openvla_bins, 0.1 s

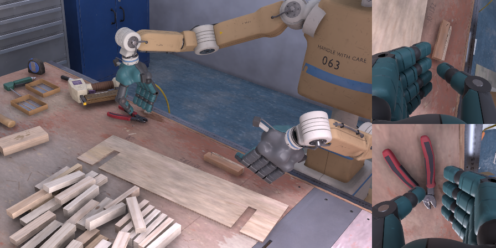R -191 -73 1788, 5 85 53, 77 -37 52, 32, tips 0 -30 180, 43 27 184, 14 27 184, -14 27 184, -43 27 184. L 203 105 1394, -46 35 81, 40 -73 55, 9, tips 0 19 181, 43 -15 183, 14 -15 183, -14 -15 183, -43 -15 183. Camera 886, 3 -87 -50

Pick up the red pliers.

120 125 134 128 127 128 53 128 128 128 128 128 128 128 128 128 128 128 128 128 128 128 128 128 128 128 128 128 14 128 128 128 128 128 128 128 128 128 128 128 128 128 128 128
